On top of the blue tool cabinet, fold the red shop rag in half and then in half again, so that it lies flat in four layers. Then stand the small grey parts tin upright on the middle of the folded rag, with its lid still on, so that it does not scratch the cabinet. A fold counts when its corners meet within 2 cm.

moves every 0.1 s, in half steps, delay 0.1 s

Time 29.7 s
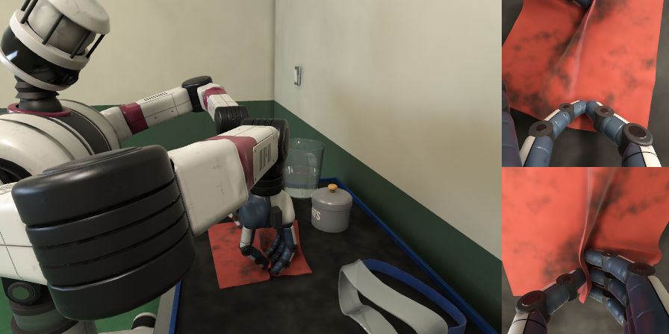C520 R507595372503600501595497530000t500493643i523509646m500510646r477508645e476532298 L495594409511592463405499470000t500508646i523410639m500496648r477409638e459533504

L503504500t500489495i500500499m500517492
L503498500t500479489i500502501m500531481
L503492500t500475485m500537474r500499499
L503490500t500487491i500498499m500523484r500496497
L502496501500502500500t500511499i500491493m500493497r500494496
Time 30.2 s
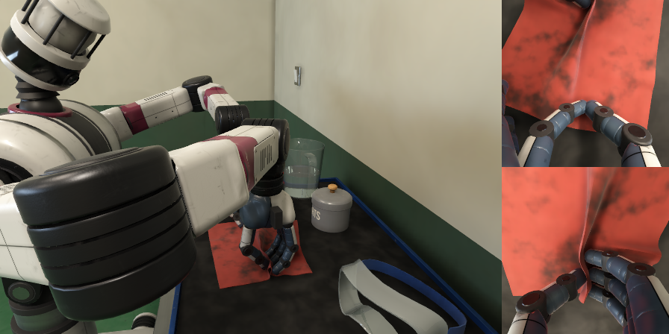C520 R507595372502600501595497530000t500493643i523508646m500510646r477508645e476532298 L495594409511592463405499470000t500507645i523412640m500496648r477410639e459533504

L504500501t500526500i500487491m500471499r500492494
L506502502499504502500i500488491m500468500r500493494
L507500500499506502500t500523500r500496497
L509500502500506500500t500514500m500487500r500496497
L512498501500506500500r500496496
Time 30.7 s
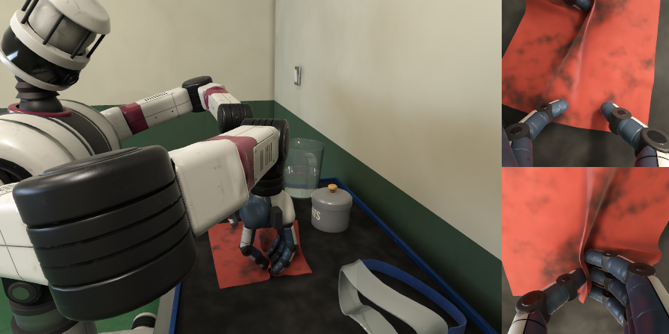C520 R507595372503600501595497530000t500493643i523508646m500510646r477508645e476532298 L496593409509592462404499473043t500529645i523398630m500469647r477402634e459533504

L514498501500508500500r500496496
L516498502500510500500
L514500501500510500500r500498498
L512500501500508500500
L512500501500506500500
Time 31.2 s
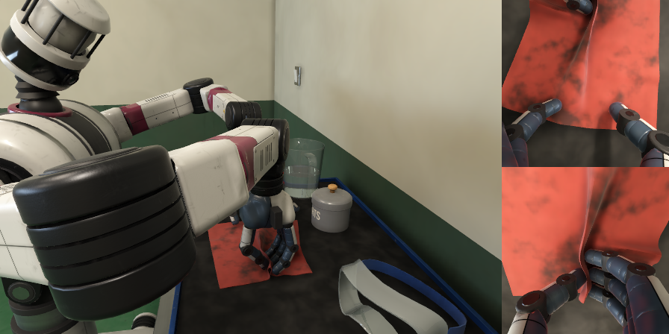C520 R507595372503600501595497530000t500493643i523508646m500510646r477508645e476532298 L499592410506592462402499481055t500537645i523397629m500465647r477402633e460535503

L509498502500506500500
L507500500r500497498
L504500501500502500500
Lr500496497
L503500500r500496496
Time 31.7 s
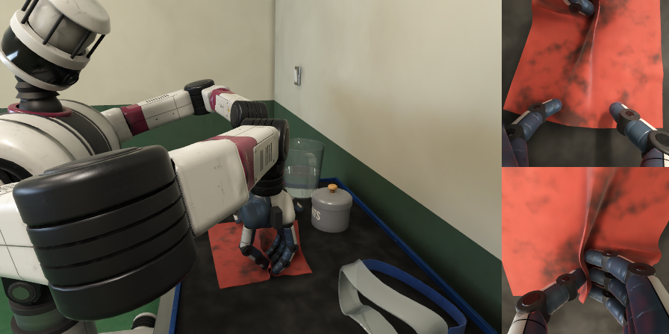C520 R507595372503600501595497530000t500493643i523508646m500510646r477508645e476532298 L501592410505592462401499485055t500537645i523397629m500465647r477401633e461536503

hold
Lr500497497
hold
L500502500
L500508500
L499512502500502500500
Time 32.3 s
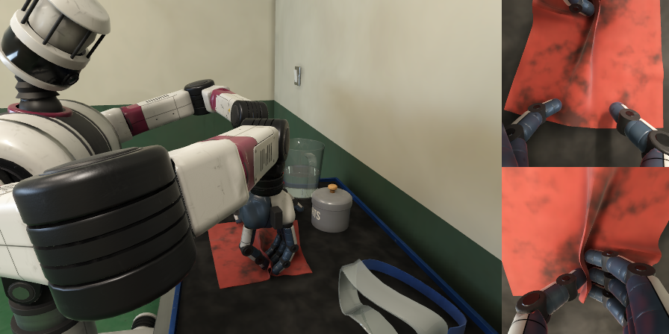C520 R507595372503600501595497530000t500493643i523508646m500510646r477508645e476532298 L501592410505592462401499485055t500537645i523397629m500465647r477400631e461536502

L499516502
L500520500
L500518500
L500516500
L500516500499500502500
